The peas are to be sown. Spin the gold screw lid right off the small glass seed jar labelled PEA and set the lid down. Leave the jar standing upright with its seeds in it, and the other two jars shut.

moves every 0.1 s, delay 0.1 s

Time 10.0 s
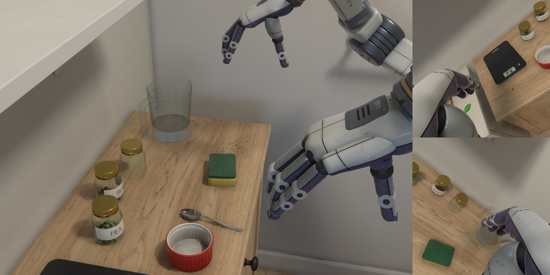C532 R526588468500600500402500522096t515488623i521606624m504606625r487607622l472604602e599590505 L535579345500600500598500478096t515512623i521394624m504394625r487393622l472396602e579594291

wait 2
Ri501500500r500489501l500498501
Ri502500500m501500500r500458494l502476507
Rm502500500r502436467l506446496
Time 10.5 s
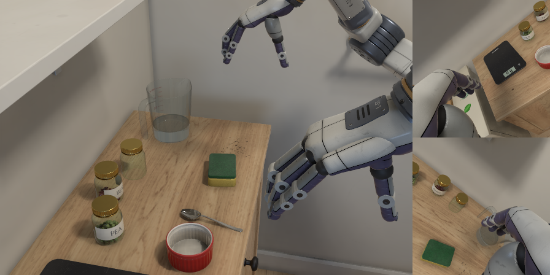C532 R526588468500600500402500522096t515488623i522605624m504606625r487600622l472603603e599590505 L535579345500600500598500478096t515512623i521394624m504394625r487393622l472396602e579594291

Rr503447447l507438468
Ri501500500r502475453l504461454
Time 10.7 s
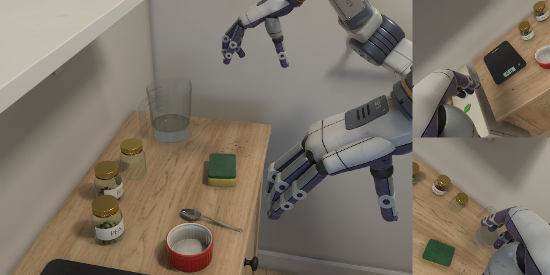C532 R526588468500600500402500522096t515488623i523605624m505606625r488552605l476565606e599590505 L535579345500600500598500478096t515512623i521394624m504394625r487393622l472396602e579594291

Rr501496475l501488464
Rl501500483
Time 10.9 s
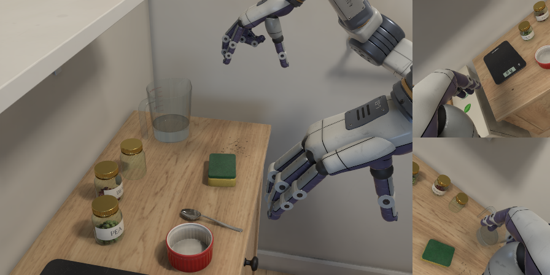C532 R526588468500600500402500522096t515488623i523605624m506606625r490540571l478538570e599590505 L535579345500600500598500478096t515512623i521394624m504394625r487393622l472396602e579594291

Rr500501497l501500495 Lt500499500i500501500m500501500r500501500l500501500
Rl501500496 L494504504503498500500t500491501i500509501m500506500r500507500l500505503
